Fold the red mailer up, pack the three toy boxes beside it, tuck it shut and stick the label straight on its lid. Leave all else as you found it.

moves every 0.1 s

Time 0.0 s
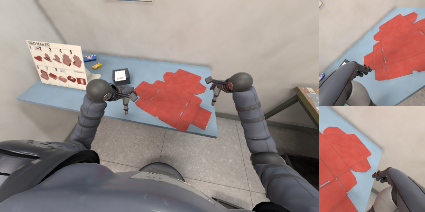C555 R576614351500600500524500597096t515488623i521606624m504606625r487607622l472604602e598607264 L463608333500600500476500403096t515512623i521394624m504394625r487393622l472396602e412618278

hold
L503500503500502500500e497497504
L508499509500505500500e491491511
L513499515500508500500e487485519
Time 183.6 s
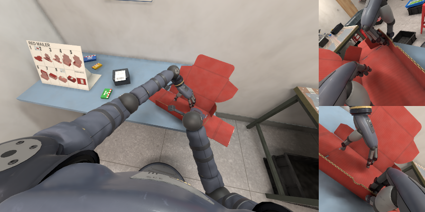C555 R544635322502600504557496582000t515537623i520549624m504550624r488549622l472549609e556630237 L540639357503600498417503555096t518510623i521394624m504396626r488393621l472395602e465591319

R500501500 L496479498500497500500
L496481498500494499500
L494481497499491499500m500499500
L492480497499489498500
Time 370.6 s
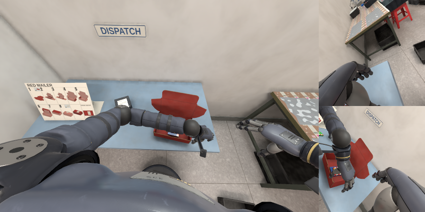C555 R589603284493598520459479589096t515488623i521606624m504607625r488607622l472604602e626530183 L560652298500600499402500479080t515500625i521406626m504405625r488405622l473405607e458603312

B500500517
R501500499 B500500510
hold
hold
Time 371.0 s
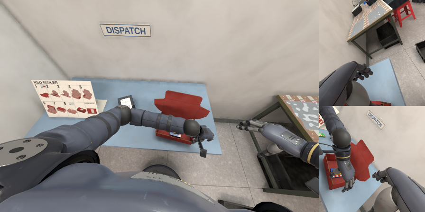C555 R589603284493598520459479589096t515488623i521606624m504607625r488607622l472604602e626529184 L560652298500600499402500479080t515500625i521406626m504405625r488405622l473405607e457603312

L499500500t500501500i500498500m500499500r500499500l500499499
L491500501t500502500m500498500r500498500l500498499
L482499503i500498500
L471500504500501500500
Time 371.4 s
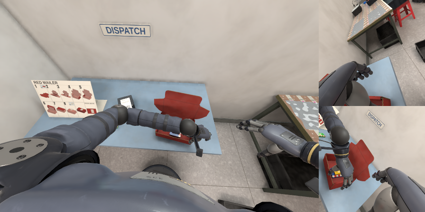C555 R589603284492598520459479589096t515488623i521606624m504607625r488607622l472604602e626529184 L555652299500600500402500479083t515502624i521404626m504404625r488403622l473405607e453603312

L463500505
L457500507500501500500
L454500509500502500500
L453501509e453486503
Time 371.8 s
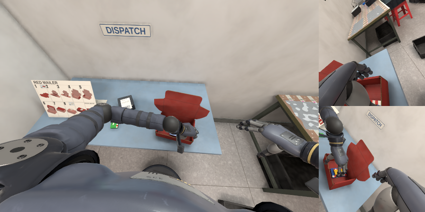C555 R589603284492598520459479589096t515488623i521606624m504607625r488607622l472604602e626529184 L536652302501600500402501482084t515502624i521404626m504404625r488403622l473404607e436601313

L453501509
L454501510500501501500
R499500500 L454501511500502501500
L454500511
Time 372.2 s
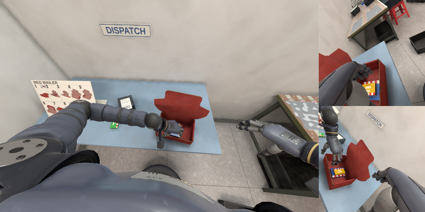C555 R589603284492598520459479589096t515488623i521606624m504607625r488607622l472604602e626529184 L516652306500600500401500483084t515502624i521404626m504404625r488403622l473404607e416594312

L454501511500501500500
L454500511500501500500
L454500511
L455500511500502500500
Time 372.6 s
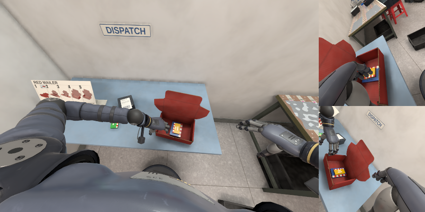C555 R589603284492598520459479589096t515488623i521606624m504607625r488607622l472604602e626529184 L497652310500600501401500485084t515502624i521404626m504404625r488403622l473404607e397584306

L455501511
L455502512
L454503513499501501500
L454503514e478471486
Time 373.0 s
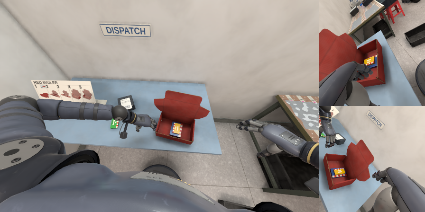C555 R589603284492598520459479589096t515488623i521606624m504607625r488607622l472604602e626529184 L477653316500600500401500487084t515502624i521404626m504404625r488403622l473404607e384572299

L455504514500501500500
L456505513500501500500
L456505513
L455505515500502500500
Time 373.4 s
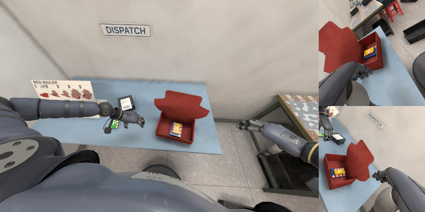C555 R589602284493598520459479589096t515488623i521606624m504607625r488607622l472604602e626529184 L458654322500600500401500488084t515502624i521404626m504404625r488403622l473404607e376563291

L455506515
L456506516
L457506516500501501500
L458506516500502501500
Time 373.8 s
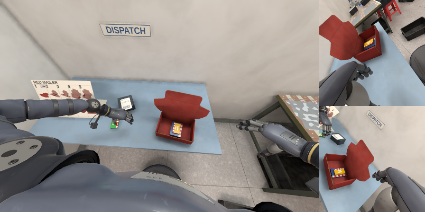C555 R589602284493598520459479589096t515488623i521606624m504607625r488607622l472604602e626529184 L439657328500600500401500490084t515502624i521404626m504404625r488403622l473404607e372560285

L459507517
L459510519
L461514519
L464516519500501500500
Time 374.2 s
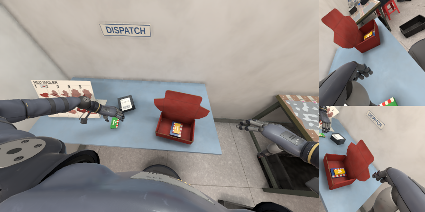C555 R589602284493598520459479589096t515488623i521606624m504607625r488607622l472604602e626529184 L422662336500600500400500491084t515502624i521404626m504404625r488403622l473404607e372560284

L467517519
L474514516e508509511
L481510512
L490505507
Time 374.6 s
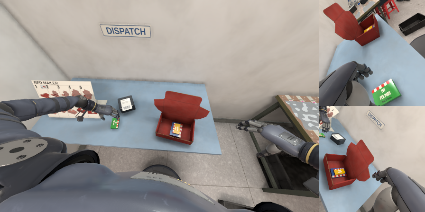C555 R589604284493598520459479589096t515488623i521606624m504607625r488607622l472604602e626530185 L412668342500600500400500491084t515502624i521404626m504404625r488403622l473404607e375566288

hold
hold
hold
hold
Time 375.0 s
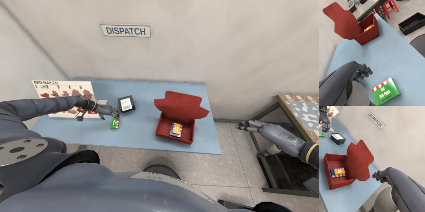C555 R589604284493598520459479589096t515488623i521606624m504607625r488607622l472604602e626530185 L411668342500600500400500491084t515502624i521404626m504404625r488403622l473404607e375566288

L502507497500502500500t500499500r500503500l499501500
L504515495500504500500t500493501i500503501m500502500
L503519495t500499500i500501500m500501500
L502518498500502500500t500493501i500504500m500502500
